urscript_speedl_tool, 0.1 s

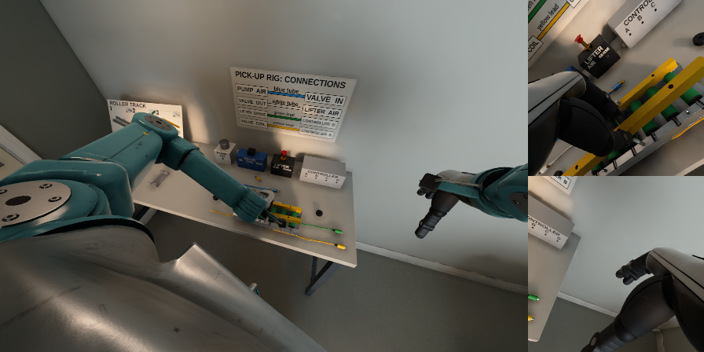R 336 320 199, 0 100 0, 57 0 82, 96, tips 15 -12 123, 21 106 124, 4 106 125. L 10 562 341, 1 100 0, -26 0 -97, 8, tips 15 -35 124, 21 -58 125, 4 -58 125. Base. Head 35 47. Camera 667, 0 73 68, 100 0 0

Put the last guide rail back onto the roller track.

speedl(in_tool([0.000, 0.000, 0.000, 0.00, 0.00, 0.00]), a=5) # right
rq_move(0) # right
set_thumb([0.000, 0.000, 0.000]) # right
set_index([0.000, 0.000, 0.000]) # right
set_middle([0.000, 0.000, 0.000]) # right
speedl(in_tool([-0.005, 0.004, 0.032, 0.01, -0.03, -0.01]), a=5) # left
rq_move(255) # left
set_thumb([0.000, 0.000, 0.000]) # left
set_index([0.000, 0.000, 0.000]) # left
set_middle([0.000, 0.000, 0.000]) # left
set_base([0.000, 0.000, 0.00])
set_head([0.00, 0.00])
